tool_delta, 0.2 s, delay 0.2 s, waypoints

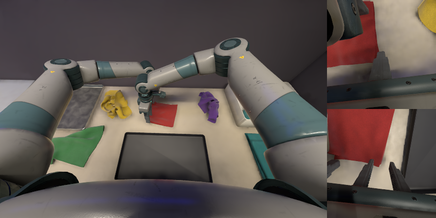R -88 619 362, -1 100 -8, -15 -8 -99, 45. L -89 647 501, -1 100 -7, -99 0 15, 0. Base. Camera 679, 0 83 56, 100 0 0

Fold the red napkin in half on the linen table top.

R490486530487499500504 L497500515502512500500 B500500500
